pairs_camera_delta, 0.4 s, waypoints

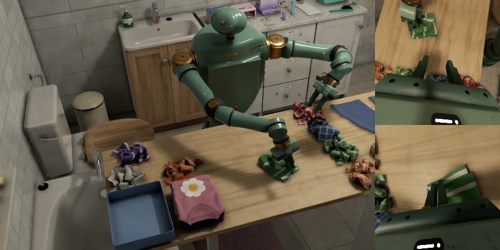R 452 182 1685, 41 82 41, -86 49 -12, 5. L 560 -81 1733, -48 80 36, -25 -51 82, 45. Base. Camera 1243, -7 -78 -62

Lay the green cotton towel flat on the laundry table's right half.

R: position x=+1 y=+0 z=+1 grip=-3 | L: position x=+0 y=+0 z=+0 | base forward=+0 left=+0 turn_left=+0.0
